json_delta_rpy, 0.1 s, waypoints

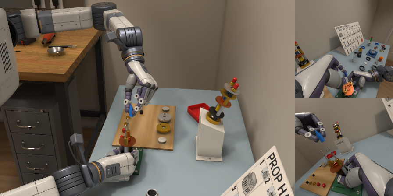R 539 -107 864, 5 93 -36, 99 -1 12, 7, tips 22 31 124, 17 63 125, 6 43 72, -10 40 64, -21 39 58. L 555 -97 1007, -27 -50 -82, -86 51 -3, 2, tips 15 -34 124, 16 -57 126, 6 -45 62, -10 -43 56, -22 -42 51. Base. Camera 677 -840 1475, -9 86 -50, 99 11 1

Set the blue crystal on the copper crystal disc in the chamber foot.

{"right": {"position": {"x": 0.1, "y": -0.4, "z": -13.1}, "rotation": {"roll": -1.3, "pitch": 0.8, "yaw": 0.1}, "grip": 0.09, "thumb": {"thumb_x": -7.3, "thumb_y": -1.4, "thumb_z": 0.3}, "index": {"index_x": -1.9, "index_y": 0.3, "index_z": 0.1}, "middle": {"middle_x": 0.9, "middle_y": 0.1, "middle_z": -1.3}, "ring": {"ring_x": -0.1, "ring_y": 0.2, "ring_z": -0.2}, "little": {"little_x": 0.1, "little_y": 0.4, "little_z": -0.5}}, "left": {"position": {"x": -8.2, "y": -0.1, "z": -7.1}, "rotation": {"roll": -0.1, "pitch": 0.9, "yaw": 3.7}, "grip": 0.00, "thumb": {"thumb_x": 0.9, "thumb_y": -11.9, "thumb_z": -3.6}, "index": {"index_x": 2.1, "index_y": 11.1, "index_z": -3.8}, "middle": {"middle_x": 0.0, "middle_y": 0.5, "middle_z": 0.6}, "ring": {"ring_x": 0.2, "ring_y": 0.5, "ring_z": 0.1}, "little": {"little_x": 0.4, "little_y": 0.0, "little_z": 0.0}}, "base": {"forward": -0.4, "left": 0.0, "turn_left": 0.0}}
